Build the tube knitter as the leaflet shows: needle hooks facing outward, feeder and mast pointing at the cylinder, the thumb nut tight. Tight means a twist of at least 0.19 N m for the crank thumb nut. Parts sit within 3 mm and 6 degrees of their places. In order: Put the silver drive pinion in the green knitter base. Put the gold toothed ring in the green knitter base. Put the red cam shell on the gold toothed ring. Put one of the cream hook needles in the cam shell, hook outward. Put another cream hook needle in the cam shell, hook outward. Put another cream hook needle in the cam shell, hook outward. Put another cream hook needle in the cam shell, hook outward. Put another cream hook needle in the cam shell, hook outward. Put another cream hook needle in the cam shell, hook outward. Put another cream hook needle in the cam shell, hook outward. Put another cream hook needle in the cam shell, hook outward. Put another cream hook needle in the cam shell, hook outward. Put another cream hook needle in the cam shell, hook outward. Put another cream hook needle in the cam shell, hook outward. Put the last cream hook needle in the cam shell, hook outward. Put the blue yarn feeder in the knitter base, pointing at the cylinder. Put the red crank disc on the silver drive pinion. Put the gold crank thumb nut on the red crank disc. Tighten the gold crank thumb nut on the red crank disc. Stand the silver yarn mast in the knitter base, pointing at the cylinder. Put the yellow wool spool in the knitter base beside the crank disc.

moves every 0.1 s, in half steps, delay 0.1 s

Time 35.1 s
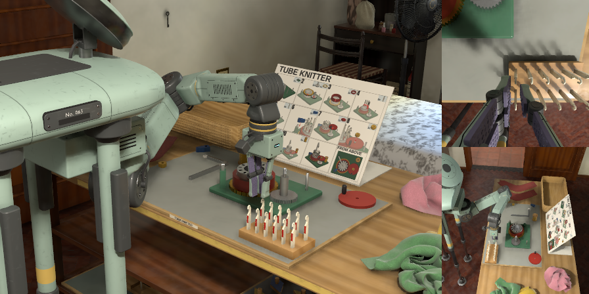C520 R528664615500600500574500432013e471625682

R500500500
hold
R500504500
R502510501
R502524501
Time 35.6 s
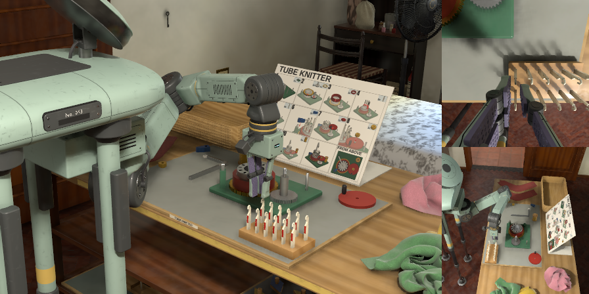C520 R528665615500600500574500433013e471626682

R500540500
R499544502
R500538500
R500526500
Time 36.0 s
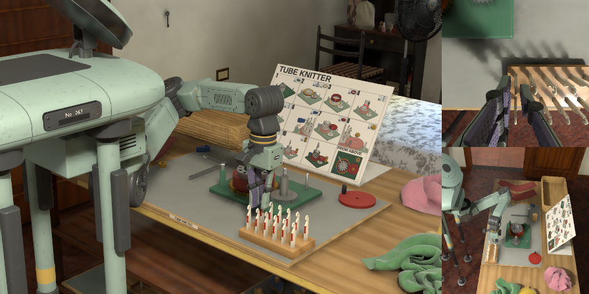C520 R528673616500600500574500433013e471629683

R500512500
hold
hold
R500500500499502502487
hold
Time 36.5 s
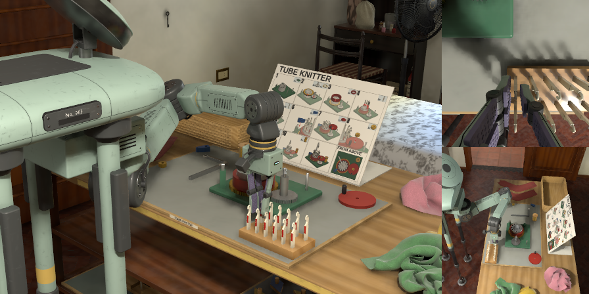C520 R528675615500600500574500433013e471631684

R500500500500500500500
hold
hold
hold
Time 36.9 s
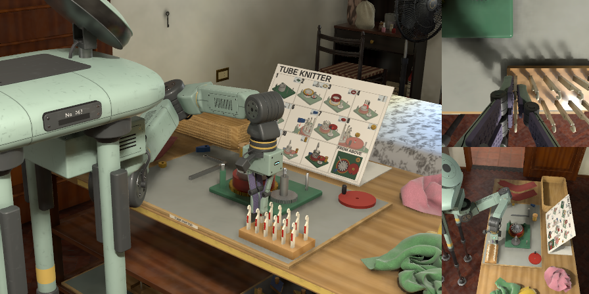C520 R528675615500600500574500432005e471631684

hold
hold
R500472500
R499442502500496500500
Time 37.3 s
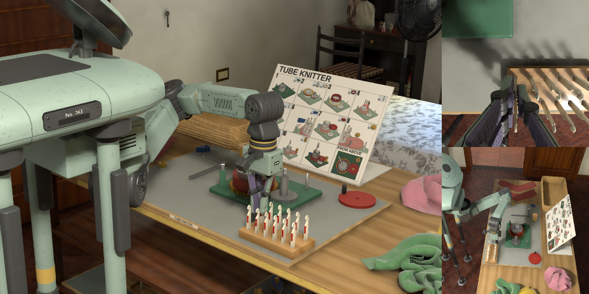C520 R528675615500600500574500432004e471631684

R499426510500476500500
R497426520500450500500
R498436531500428500500
R498448537500414500500e444436483
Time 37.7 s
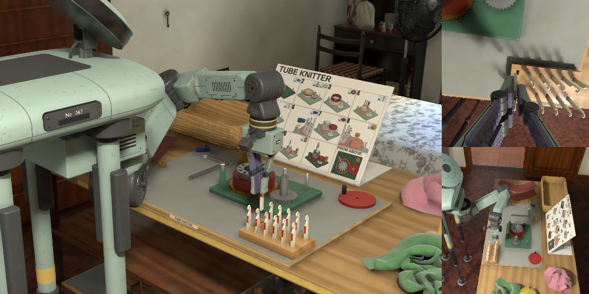C520 R528661618500600500585500447004e468622682

R498454544500408500500e441440482
R497458547500406500500e456470491
R495460551500406500500e463482496
R497466552500408500500e471492499
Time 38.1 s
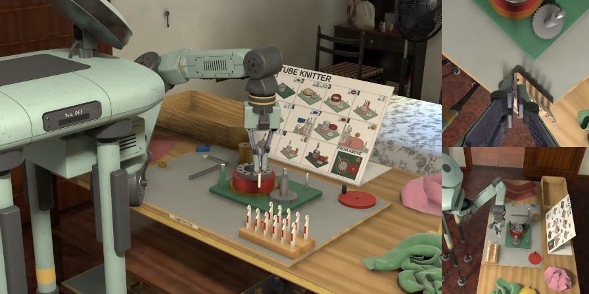C520 R527650627500600500599500511004e457612679

R496466554502406501500e467482493
R494468555502408501500e469484492
R496470556500408500500e471484492
R496474556500408500500e476492496
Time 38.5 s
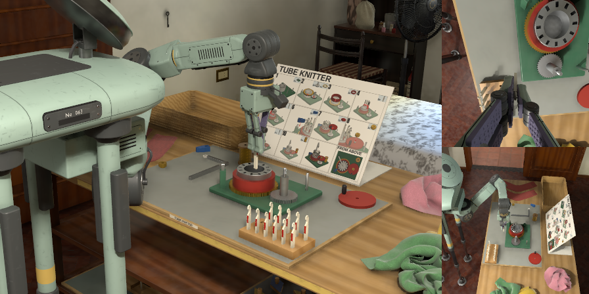C520 R526643638500600500569500572004e450609678

R495476558502406501500e477490494
R495478559502408501500e480496497
R495482559500408500500e480494495
R496486562500406500500e477488492
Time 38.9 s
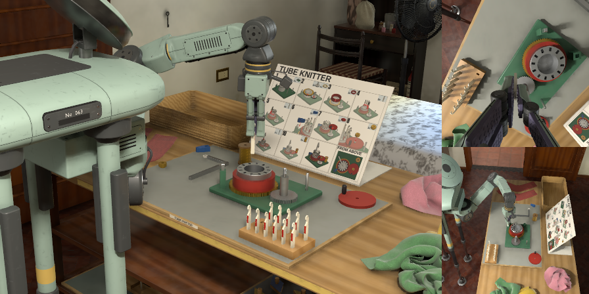C520 R525637651500600500508500600004e445607677

R496490562502408501500e484496497
R496494562502406501500e483492494
R496504562500406500500e485504501
R494512561502406501500e485504501
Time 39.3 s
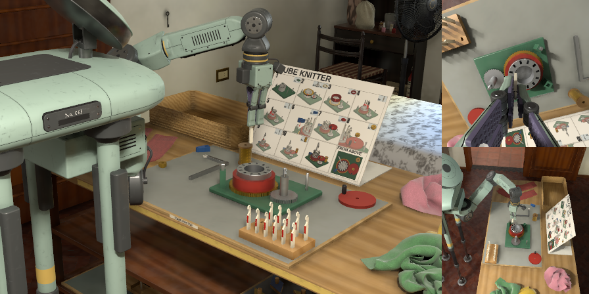C520 R525635664500600500442500582004e441606676

R495526558502408501500e489516509
R495534551502406501500e487514508
R497544541501408498500e485516507
R497554533501410498500e485524512
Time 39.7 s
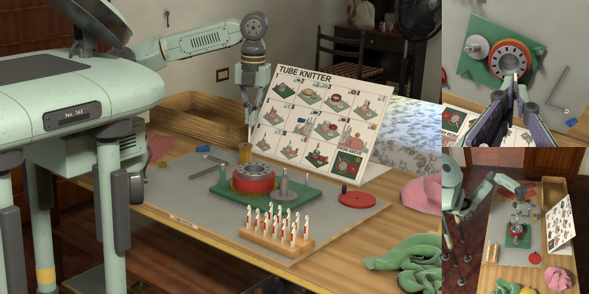C520 R524640676499600500403500526004e439608678

R500562519500432500500e487526513
R498566512500454500500
R498542506502476501500
R500514500
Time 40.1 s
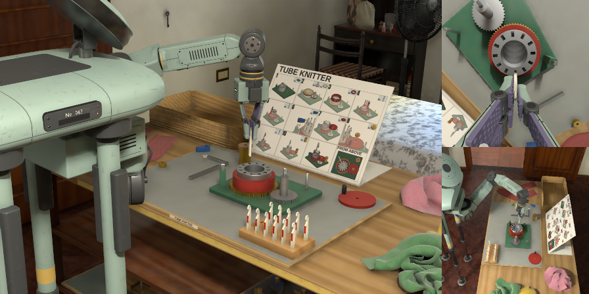C520 R523653681500600500403500474004e435613680

R501500498
hold
R500500500
R500504500
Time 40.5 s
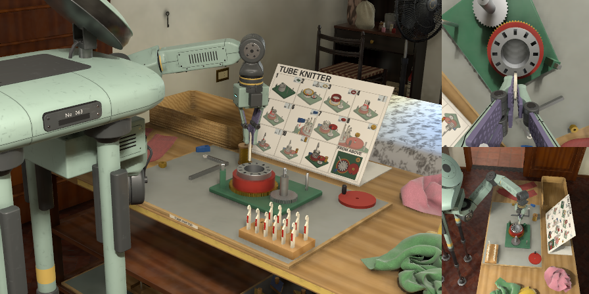C520 R523655681500600500405500470004e435613680

R500510500
R500510500
R500510500
R500508500
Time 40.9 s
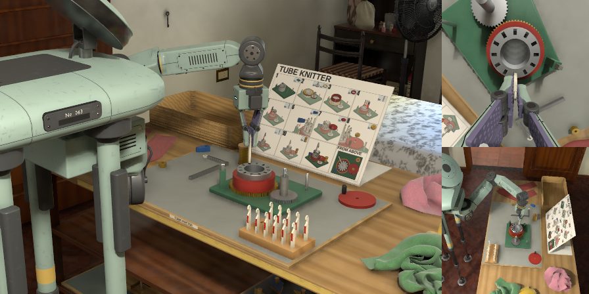C520 R523656681500600500405500470004e435614680

R500508500
hold
R500502500
hold
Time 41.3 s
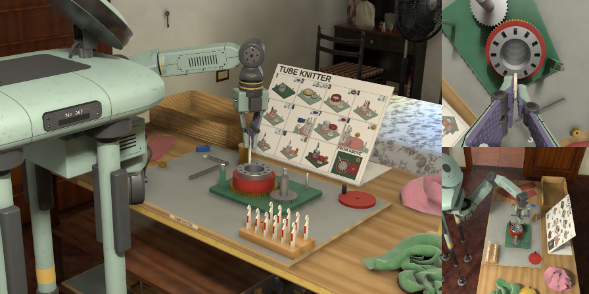C520 R523658681500600500405500470004e435614681

hold
R500514500
R500526500
R500530500
R500528500
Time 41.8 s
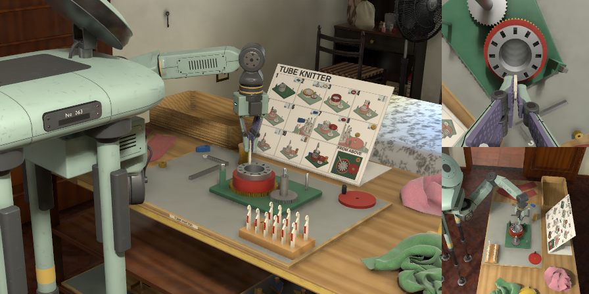C520 R523661681499600500405500470004e434615681

R500522500
R500514500498500499514
R500508500498500499503
hold
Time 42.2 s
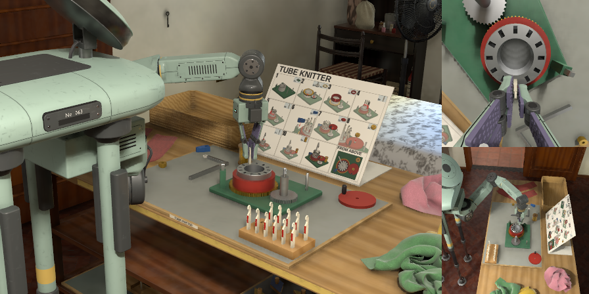C520 R523666681500600500404500470009e434617682

hold
hold
hold
hold
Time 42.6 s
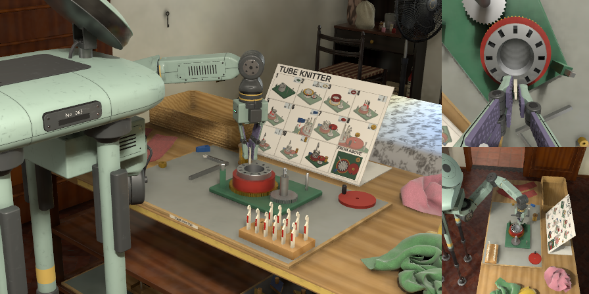C520 R523666681500600500404500470008e434618682

R500472500
R500444500
R500422500502504501500
R501416498502512501505
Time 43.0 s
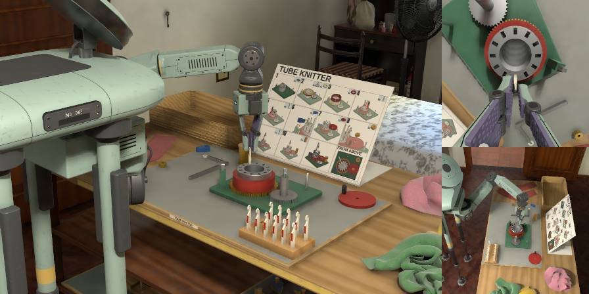C520 R523658681500600500404500471008e434615681

R502414494500542500500e519486494
R501418490500572500500e527500503
R503422484500588500500
R505424474500594500500
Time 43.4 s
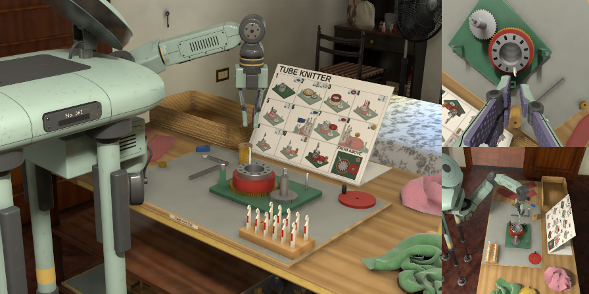C520 R523640680500600500400500507013e438611679

R506430464499592502500e535486495
R507434456499594502500e527466482
R509444444500592500500e517456474
R507456435500590500500e515462474
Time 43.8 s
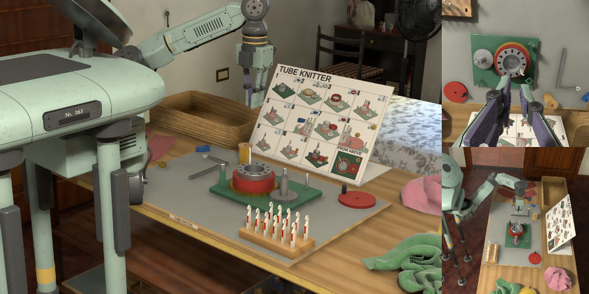C520 R525625672500600500428500569013e445607678

R510470427500590500500e519472481
R513484424500590500500e523484489
R512496422500590500500e528496497
R512506422500590500500e535508503
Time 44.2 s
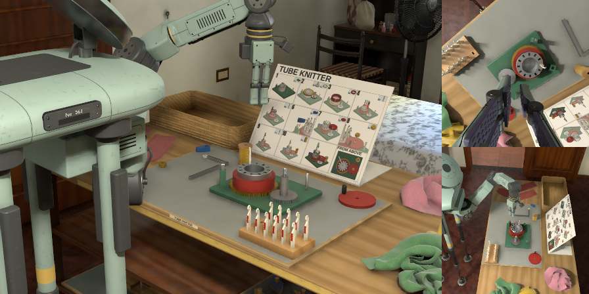C520 R527619656500600500487500599013e449601673

R512516422500592500500e540516507
R511526424497592501500e547524512
R510532427497590501500e552534516
R509540429498592499500e558540516
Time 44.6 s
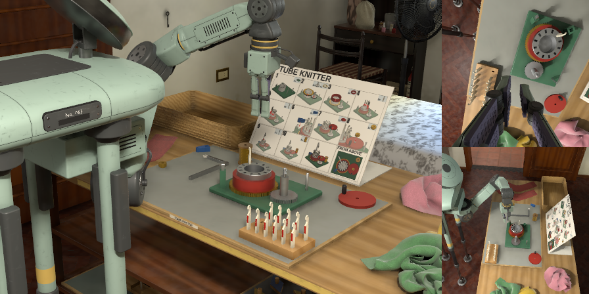C520 R529623639500600500552500585013e457604675

R510544434500590500500e559544512
R511548438500590500500e556542509
R509556442500590500500e541530503
R507560448497590501500e535528503
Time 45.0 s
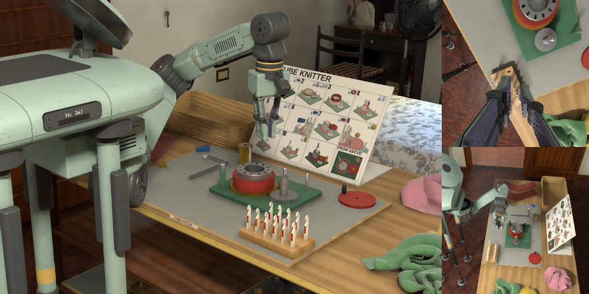C520 R531633625500600501594500533013e469613677

R506564451497590501500e530528504
R508568458498590499500e522522503
R505572466500590500500e521530505
R503572472500584500500e521534507
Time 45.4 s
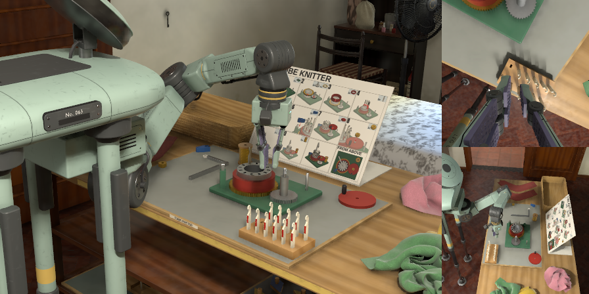C520 R532647615500600500594500467013e476618678

R503580478498564499500e508528509
R503576486498536499500e501526511
R499548496500514500500
hold
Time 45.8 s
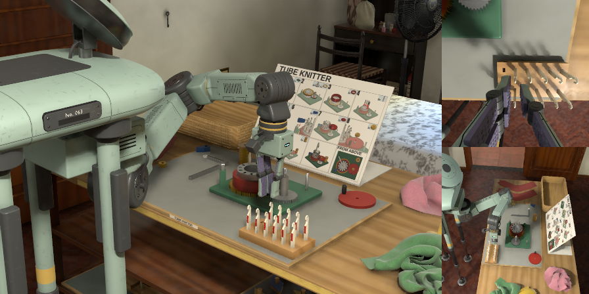C520 R533664611500600500574500433013e478624679

hold
hold
R500506500
R499516502
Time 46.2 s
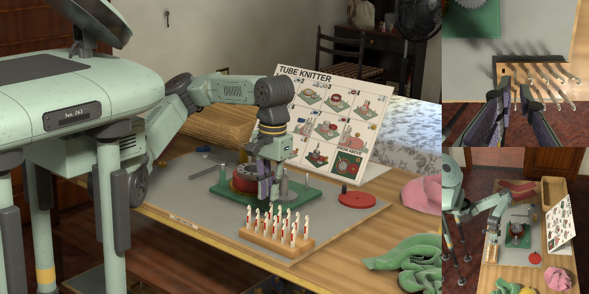C520 R533664611500600500574500432013e479625679

R499532502
R500544500
R500542500
R500534500
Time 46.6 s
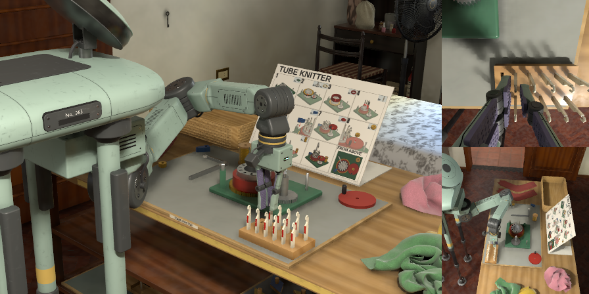C520 R533672611500600500574500433013e479628680

R500520500
hold
hold
R500498500500500500487
hold
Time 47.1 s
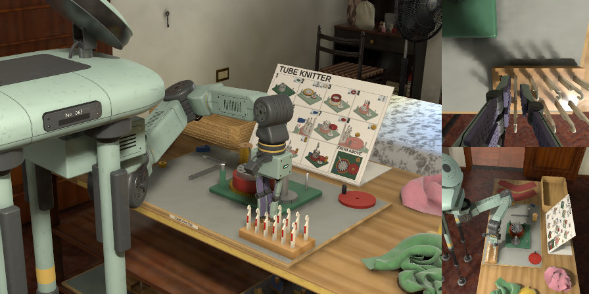C520 R533675611500600500574500433013e479631681

R500500500
hold
hold
hold
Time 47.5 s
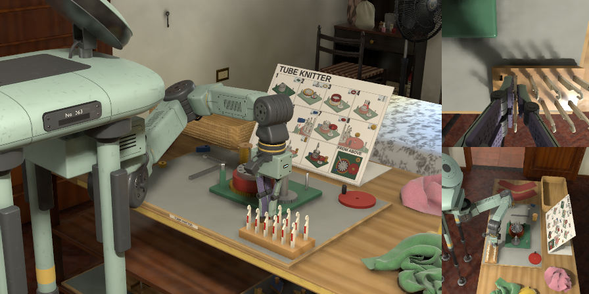C520 R533675611500600500574500433005e479630681

hold
hold
R500474500
R499444502500496500500
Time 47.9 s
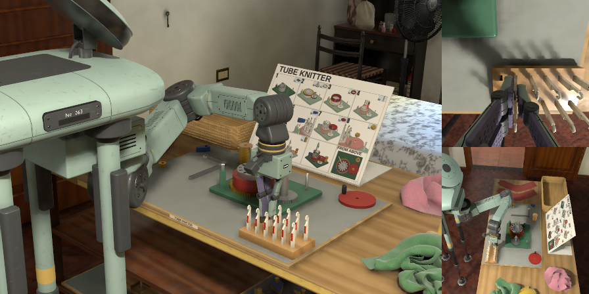C520 R533675611500600500574500433004e479630681

R500424506500478500500
R500422513500456500500
R498428525500434500500
R498440537500418500500
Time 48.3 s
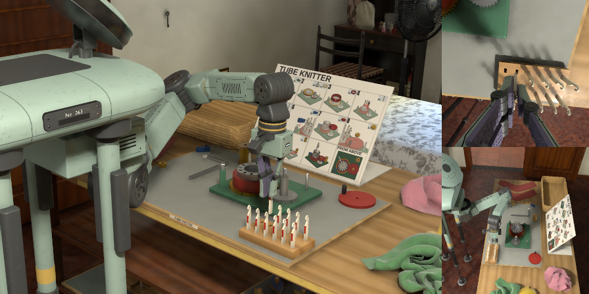C520 R533661612500600500584500446004e476622679

R497450547500412500500
R497456552500412500500e449464495
R498460556500412500500e458482500
R496466560500412500500
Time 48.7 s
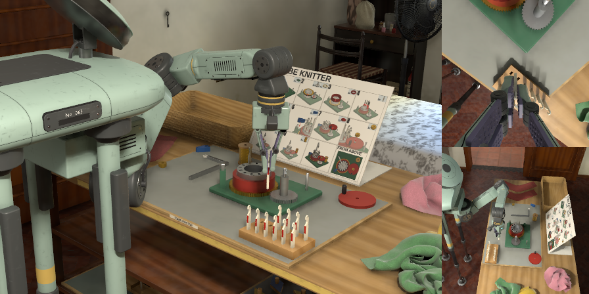C520 R532649622500600500600500506004e465611678

R495472564500410500500e460488499
R496474566500408500500e464490500
R498480569500410500500e466492499
R496484568502412501500e470496500
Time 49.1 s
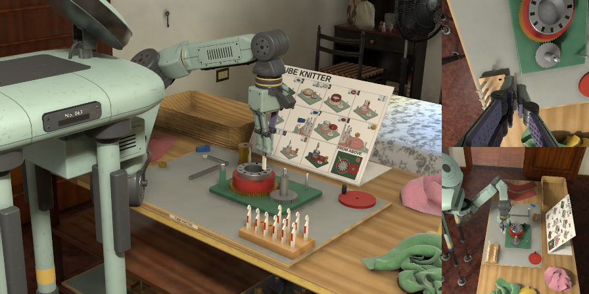C520 R532642635500600499574500567004e456609678

R494488568502410501500e469492498
R496490568500410500500e476500502
R495494570500408500500e477498500
R497498571502410501500e476492496
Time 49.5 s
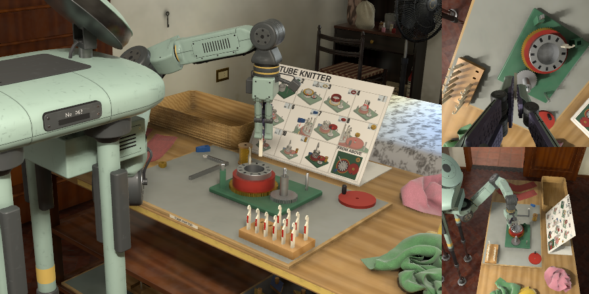C520 R531639650500600499516501599004e450608678

R495502570502410501500e481500500
R496508568502410501500e481502500
R495516570500410500500e482504502
R497522564500412500500e487512508
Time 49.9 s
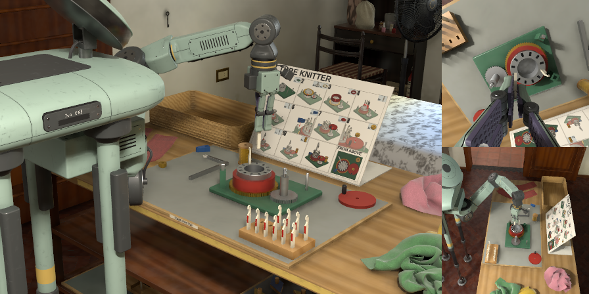C520 R530640665500600500451500587004e445608678

R496532560502410501500e485510506
R496542554502414501500e487516508
R497554539503434499500e488534517
R498560525501462498500
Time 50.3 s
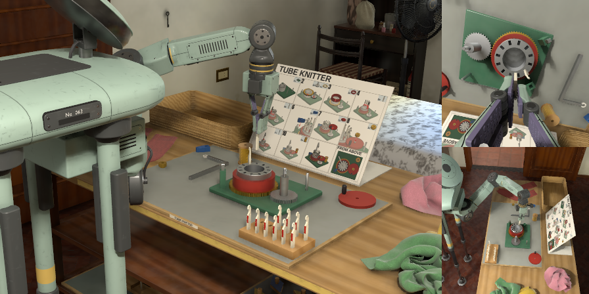C520 R529646678500600499408500539004e443611679

R500542513500482500500
hold
hold
hold
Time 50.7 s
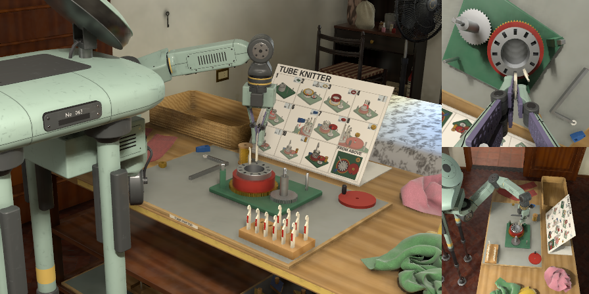C520 R529655682500600500402500522004e441615682

R500500500
R500504500
R500508500
R500510500
R500510500
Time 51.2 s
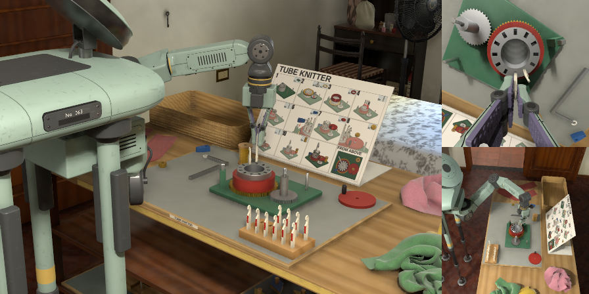C520 R529656682500600500402500522004e441616682

R500510500
R500508500
R500506500
hold
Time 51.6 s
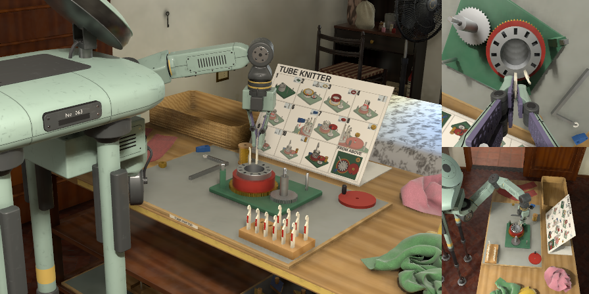C520 R529658682500600500402500522004e441616682

hold
hold
R500512500
R500526500
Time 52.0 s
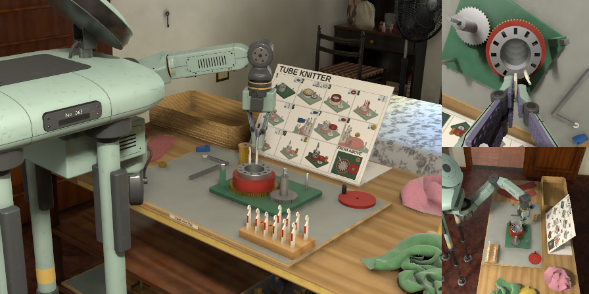C520 R529658682500600500402500522004e441616682

R500532500
R500528500
R500520500
R500514500500500500514
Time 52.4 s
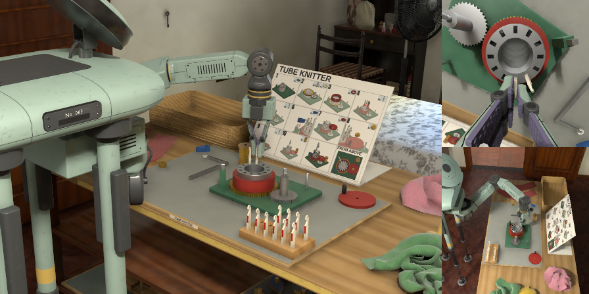C520 R529664682500600500402500522004e440619683

R500508500500500500503
R500502500
hold
hold
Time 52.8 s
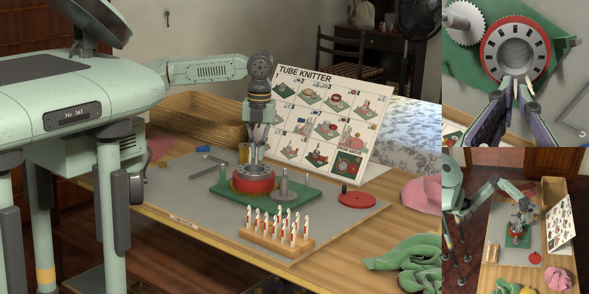C520 R529666682500600500402500522008e440620684

hold
hold
hold
R500472500
R500444500
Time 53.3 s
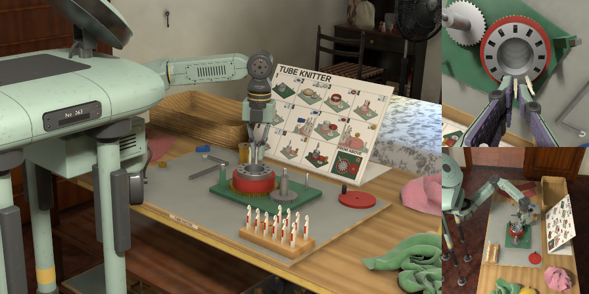C520 R529665682500600500402500522008e440620684

R501424496500506500500
R501416492500518500505
R501420477500546500500
R505428461500576500500
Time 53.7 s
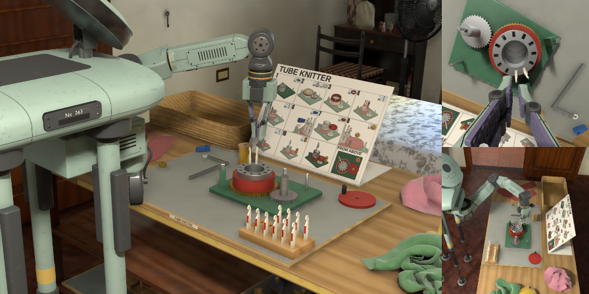C520 R529648681500600500405500532009e442614681

R508444446502590501500e533504503
R509454436500596500500
R509464429499594502500
R509472425499592502500
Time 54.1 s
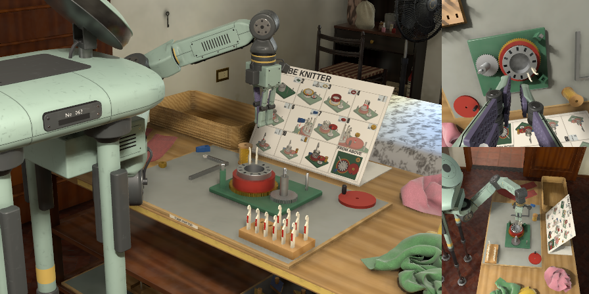C520 R531637668500600500445500584013e448613681

R511480419500594500500
R511488419500594500500e539502496
R511494419500594500500e539496492
R509498417500594500500e541496491
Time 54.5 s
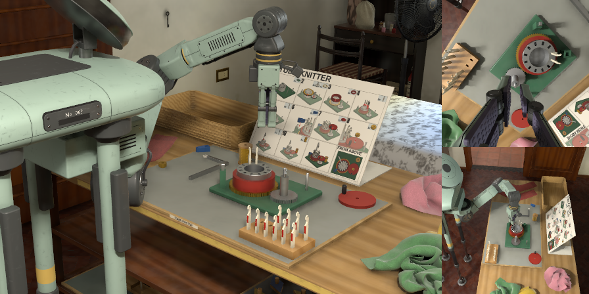C520 R533633651500600501512499599013e457614681

R509504417499594502500e549506493
R511510419497592501500e553512495
R509518423497592501500e541502491
R509524423498594499500e542502489
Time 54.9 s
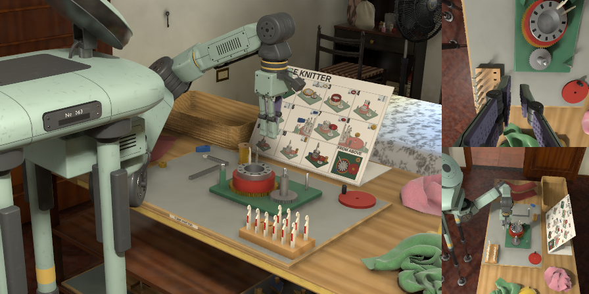C520 R535634634500600500572500569013e467615679

R509532423500594500500e546510490
R510540427500594500500e546514490
R509546436498592499500e539516492
R507554441497594501500e536520493
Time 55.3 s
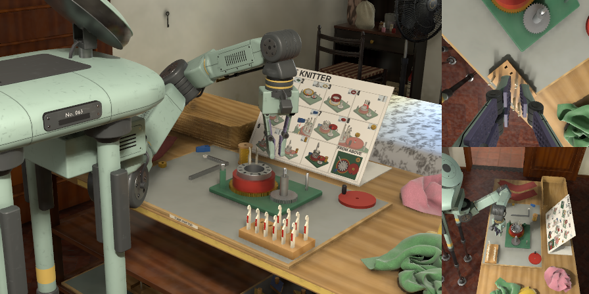C520 R536641618500600501600500507013e477616676

R507564449498594499500e535528497
R505572461498588499500e525530502
R503578473500570500500e521538507
R501576485500544500500e516544510
